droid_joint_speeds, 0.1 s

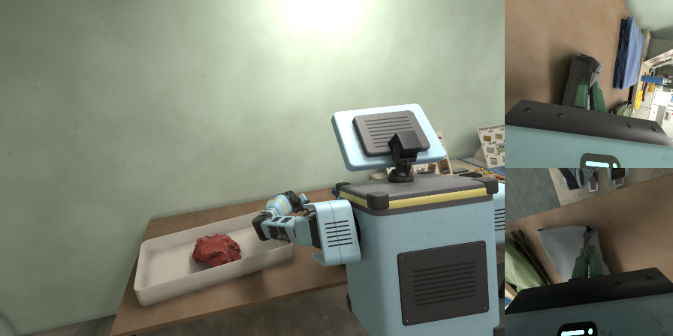R joints 95 -11 -99 99 81 -102 107, 269 73 86, 0 -29 -96, -8 95 -29, 4. L joints 77 34 -68 74 93 -41 -154, 640 116 85, 38 -67 -64, -9 -71 70, 6. Torso joints 462. Base. Camera -557 499 906, 92 -6 -40, -10 -99 -9

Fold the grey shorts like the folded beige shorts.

[0.35, 0.21, -0.02, 0.29, 0.37, 0.17, 0.00, 1.00, 0.13, -0.07, 0.00, 0.11, -0.06, 0.00, 0.20, 0.97, -0.006, 0.000, 0.000, 0.00]
